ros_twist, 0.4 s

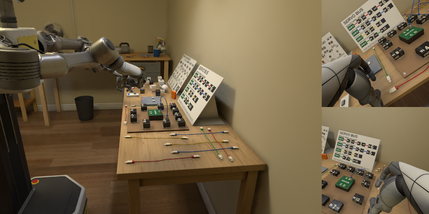R 603 -166 1009, 1 42 -91, 100 -1 0, 15, tips 16 28 122, 18 73 123, 7 47 80, -11 43 71. L 544 285 861, 0 -2 -100, -100 1 0, 13, tips 16 -30 122, 18 -71 123, 7 -47 80, -11 -43 71. Base. Camera 600 -1168 1285, 12 93 -35, 99 -12 1

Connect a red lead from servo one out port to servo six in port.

right_twist: {linear: {x: -0.007, y: 0.025, z: 0.004}, angular: {x: 0.01, y: 0.00, z: 0.00}}
right_gripper: {position: 0.016}
right_thumb: {thumb_x: 0.000, thumb_y: 0.000, thumb_z: 0.000}
right_index: {index_x: 0.000, index_y: 0.000, index_z: 0.000}
right_middle: {middle_x: 0.000, middle_y: 0.000, middle_z: 0.000}
right_ring: {ring_x: 0.000, ring_y: 0.000, ring_z: 0.000}
left_twist: {linear: {x: -0.010, y: 0.025, z: -0.096}, angular: {x: 0.05, y: -0.01, z: 0.00}}
left_gripper: {position: 0.012}
left_thumb: {thumb_x: 0.000, thumb_y: 0.000, thumb_z: 0.000}
left_index: {index_x: 0.000, index_y: 0.000, index_z: 0.000}
left_middle: {middle_x: 0.000, middle_y: 0.000, middle_z: 0.000}
left_ring: {ring_x: 0.000, ring_y: 0.000, ring_z: 0.000}
cmd_vel: {linear: {x: 0.000, y: 0.000}, angular: {z: 0.000}}
